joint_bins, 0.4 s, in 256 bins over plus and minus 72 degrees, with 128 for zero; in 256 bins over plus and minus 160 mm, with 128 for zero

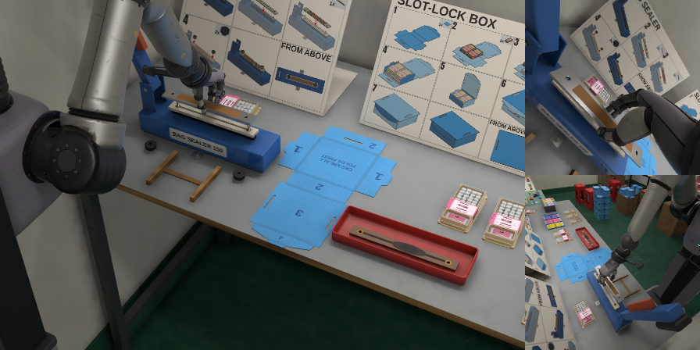R joints 141 -7 7 112 33 9 -24, 528 -80 123, 0 0 -100, 100 2 0, 25, tips 12 21 104, 19 59 105, 5 59 105, -9 36 47. Torso joints 772. Camera -685 -938 1239, 64 39 -67, 49 -87 -3

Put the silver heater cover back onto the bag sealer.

122 129 128 124 127 130 128 33 128 128 128 128 128 128 128 128 128 128 128 128 128
